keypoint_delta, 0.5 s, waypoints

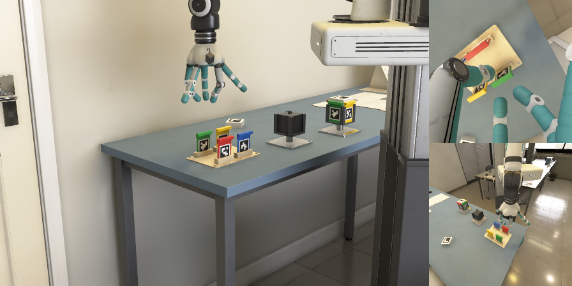R -26 276 1484, 1 100 0, -68 1 73, 33, tips 0 -24 146, 111 -36 131, 14 20 147, -15 20 147, -111 -36 131. Base. Camera 1292, 0 27 96, 100 2 0

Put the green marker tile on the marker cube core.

R490578561487499515514499486t500507497i499500501m495494497r504494497l501501501 B500500500
